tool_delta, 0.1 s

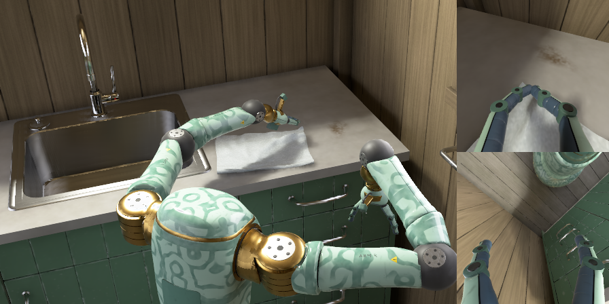R 247 870 1093, 0 100 0, -86 0 51, 83, tips 0 -50 96, 0 49 97. L 131 896 1614, 71 49 50, 58 0 -82, 0, tips 0 2 96, 0 -5 98. Camera 1856, -4 52 85, 100 7 0

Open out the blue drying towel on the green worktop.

R500500500 L491494511500500500501t500504499i500500498
